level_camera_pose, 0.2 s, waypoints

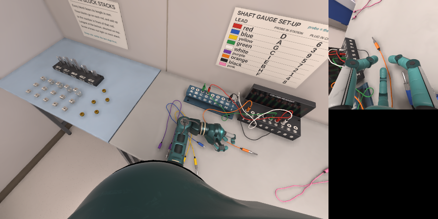R 306 702 283, 75 65 -15, -63 76 12, 30, tips 0 -23 153, 20 12 152, -20 11 153. Base. Camera 1619, 0 83 56, 100 0 0
R576675321575565485437576512030t500500500i500500500m500500500 B500500500

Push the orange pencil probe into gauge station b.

R576675321575565485436576512030 B556496407
